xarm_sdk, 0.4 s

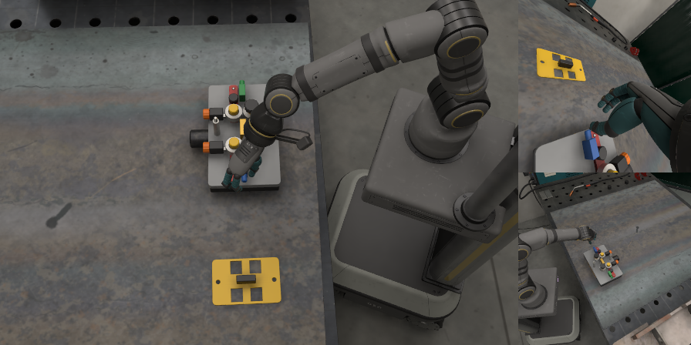R 413 305 117, 0 0 -100, 46 89 0, 27, tips 13 19 105, 20 59 105, 5 59 106. Base. Camera 216 764 1215, 14 -40 -91, -93 -36 1
arm.set_servo_cartesian([413.1, 305.1, 116.8, 179.9, 0.0, 152.8])
arm.set_gripper_position(290)
arm.move_thumb(12.8, 19.0, 104.6)
arm.move_index(20.4, 58.9, 105.1)
arm.move_middle(5.3, 59.3, 105.7)
base.move(0.0, 0.0, 0.0)

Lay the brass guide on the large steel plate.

arm.set_servo_cartesian([452.1, 210.9, 123.5, 180.1, 0.2, 124.9])
arm.set_gripper_position(293)
arm.move_thumb(13.1, 19.0, 104.5)
arm.move_middle(5.2, 59.4, 105.7)
base.move(0.1, 0.0, 0.0)
